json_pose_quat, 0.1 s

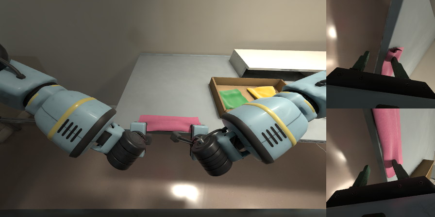R 452 -125 -8, 65 -4 -76, 75 -5 65, 63. L 463 81 -8, 65 -5 -76, 76 -5 65, 63. Base. Head 0 49. Camera 215 0 434, 66 0 -75, 0 -100 0
{"right": {"position": [0.452, -0.125, -0.008], "rotation": [0.255, 0.684, 0.641, 0.239], "gripper": 0.063}, "left": {"position": [0.463, 0.081, -0.008], "rotation": [0.254, 0.685, 0.641, 0.236], "gripper": 0.063}, "base": [0.000, 0.000, 0.000], "head": [-0.001, 0.850]}

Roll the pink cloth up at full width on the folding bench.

{"right": {"position": [0.442, -0.125, -0.010], "rotation": [0.250, 0.685, 0.643, 0.234], "gripper": 0.062}, "left": {"position": [0.452, 0.082, -0.011], "rotation": [0.250, 0.686, 0.643, 0.232], "gripper": 0.062}}
